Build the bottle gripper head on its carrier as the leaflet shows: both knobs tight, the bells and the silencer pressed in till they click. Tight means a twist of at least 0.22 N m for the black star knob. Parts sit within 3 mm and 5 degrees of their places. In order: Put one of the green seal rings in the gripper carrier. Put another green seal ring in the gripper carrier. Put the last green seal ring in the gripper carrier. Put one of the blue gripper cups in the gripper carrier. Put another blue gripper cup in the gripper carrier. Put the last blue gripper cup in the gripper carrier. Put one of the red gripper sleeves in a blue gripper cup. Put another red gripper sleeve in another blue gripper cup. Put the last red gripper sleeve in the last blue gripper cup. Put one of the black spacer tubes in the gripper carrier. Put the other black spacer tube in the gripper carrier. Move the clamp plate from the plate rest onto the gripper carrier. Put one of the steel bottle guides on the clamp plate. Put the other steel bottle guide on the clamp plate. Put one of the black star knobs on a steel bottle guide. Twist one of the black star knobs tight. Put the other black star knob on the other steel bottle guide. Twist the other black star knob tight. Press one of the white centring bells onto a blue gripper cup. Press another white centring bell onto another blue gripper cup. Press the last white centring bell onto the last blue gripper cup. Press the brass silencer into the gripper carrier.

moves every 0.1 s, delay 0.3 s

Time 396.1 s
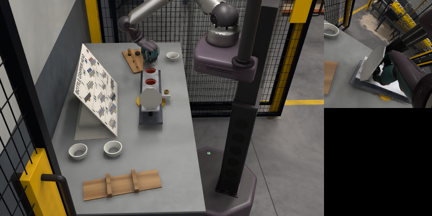C540 R486726616501600500600499494016t513526625i516569625m506545570r491541563l478541556e529633643

Rt494498500i506503500
Rt485502500i514498500
Rt481507500i518493500
Rt485510500i513491500
Rt495510500i505491500
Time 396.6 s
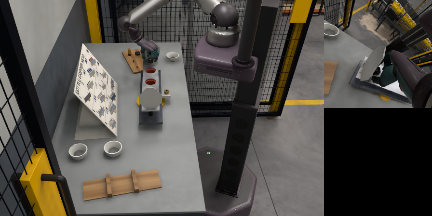C540 R486726616500600500600500494023t512521624i518574625m506545570r491541563l478541556e529633643

Rt504511500i497490499
Rt508511500i493489498
Rt509506500i494492498
hold
Rt510504499i494493497
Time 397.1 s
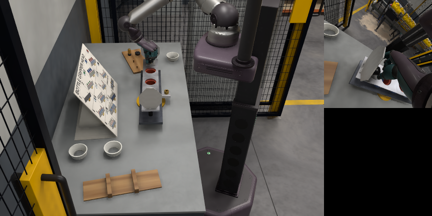C540 R486726616500600500600500494005t497533625i533563626m506545570r491541563l478541556e529633643

Rt511504499i493494497
Rt512504498i491494497
Rt512505498i491494497
Rt512506498i491493497
Rt512507498i493491498
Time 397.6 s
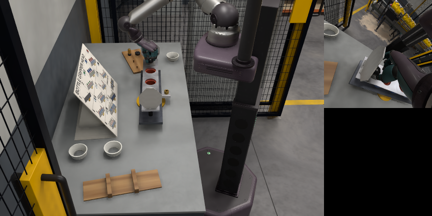C540 R486726616501600500600499494009t502531624i528566626m506545570r491541563l478541556e529633643

hold
Rt504498500i497501500
Rt502495500i498504500
Rt501494500i499505500
Rt497496500i503503500
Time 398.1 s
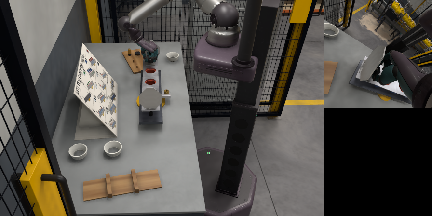C540 R486726616501600500600499494015t515527624i515569626m506545570r491541563l478541556e529633643

Rt488500500i511499500
Rt482506500i517494500
Rt482509500i516491500
Rt491510499i509491499
Rt501511500i500491499
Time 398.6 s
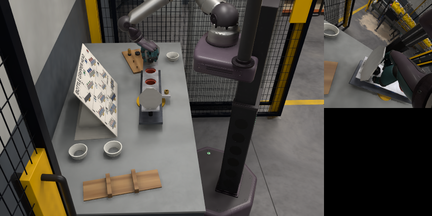C540 R486726616500600500600500494022t508522625i522573626m506545570r491541563l478541556e529633643

Rt507511500i494490498
Rt508510500i493490498
Rt508504500i495493498
Rt509503500i495494498
Rt510503499i493495497
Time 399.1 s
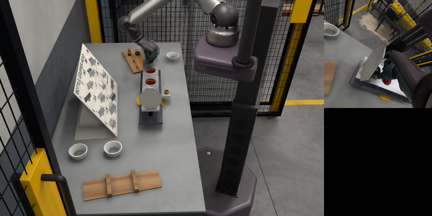C540 R486726616500600500600500494004t498535625i532562625m506545570r491541563l478541556e529633643

Rt511503499i492495498
Rt512504498i492495497
Rt512505498i492494498
Rt512507498i492493498
Rt511508498i494492498
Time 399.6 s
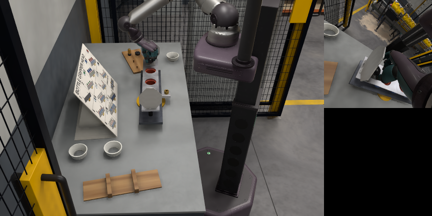C540 R486726616501600500600499494010t504530625i526565625m506545570r491541563l478541556e529633643

hold
Rt503497500i498503500
Rt502494499i499506500
Rt499495500i500505500
R501500500t491498500i507502500
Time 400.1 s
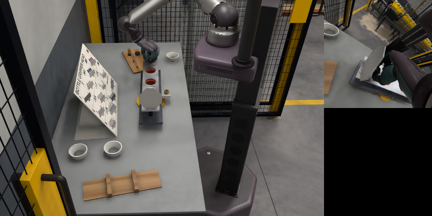C540 R486726616501600500600499494015t515526625i515568625m507545570r491541563l478541556e529633643

Rt484503500i515497500
Rt481508500i517492500
Rt487510500i512491500
Rt497510499i504491499
Rt505511499i496490498
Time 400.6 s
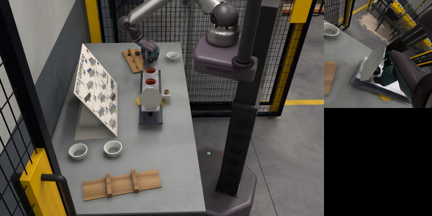C540 R486726616500600500600500494020t504523625i526572626m506545570r491541563l478541556e529633643

Rt509511500i494490498
Rt508505501i494493499
Rt509504500i495494498
Rt509503500i494495498
Rt511503499i493495498
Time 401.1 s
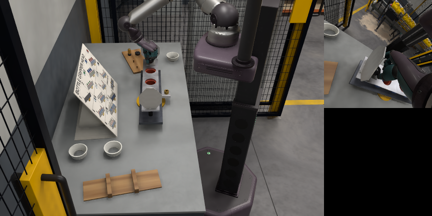C540 R486726617501600500600500494004t498534624i531561625m506545570r491541563l478541556e529633643

Rt512504498i492495497
Rt513505498i491494497
Rt513507498i492493498
Rt512508498i493492498
hold
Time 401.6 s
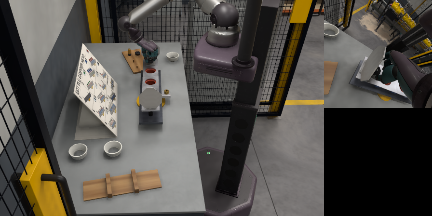C540 R486726616501600500600499494012t505529624i524566625m506545570r491541563l478541556e529633643

Rt505499500i497502500
Rt503496499i499505500
Rt502496500i499505500
Rt495497500i504503500
Rt486501500i512499500
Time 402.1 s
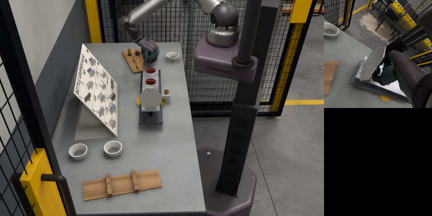C540 R486726616501600500600499494018t515525625i514570625m507545570r491541563l478541556e529633643

Rt481507500i517493500
Rt484509499i516491499
Rt493510499i507491499
Rt503510500i499491499
Rt508511500i494490498
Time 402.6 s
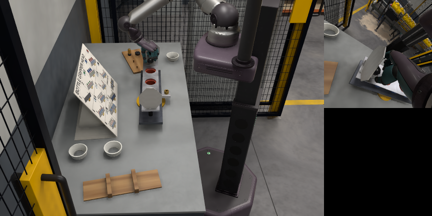C540 R486726616500600500600500494018t499525625i529570626m506545570r491541563l478541556e529633643

Rt509506501i494492499
Rt508505500
Rt509504500i494494498
Rt510504499i493494497
Rt512504498i492495497
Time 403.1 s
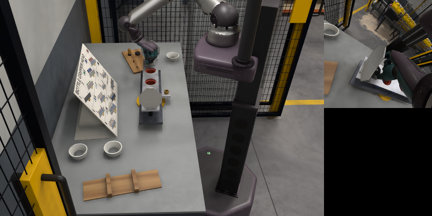C540 R486726616501600500600499494005t499533625i531563625m506545570r491541563l478541556e529633643

Rt513505498i491494497
Rt513506498i491493498
Rt512507498i492492498
Rt510509498
Rt505499500i497500500
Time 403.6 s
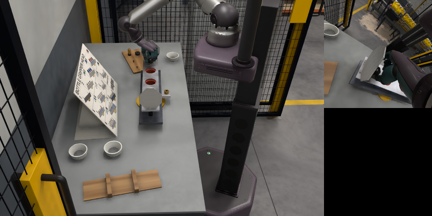C540 R486726616501600500600499494013t507528624i522568625m506545570r491541563l478541556e529633643

Rt503496500i499503500
Rt502494500i499505500
Rt498496500i502503500
Rt490499500i509500500
Rt482504500i515495500
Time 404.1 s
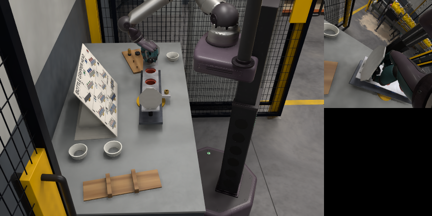C540 R486726616501600500600499494019t516524625i515571625m507545570r491541563l478541556e529633643

Rt482509500i517492500
Rt488510499i510491499
Rt499510500i502491499
Rt506511500i495490498
Rt509510500i494490498
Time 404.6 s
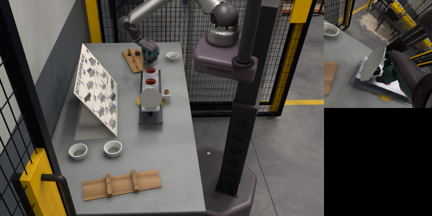C540 R486726616500600500600500494015t497527625i532568626m506545570r491541563l478541556e529633643

Rt508505500i495493499
Rt509504500i495494499
Rt509503499i493495498
Rt510503499i492495498
Rt511504498i491495497
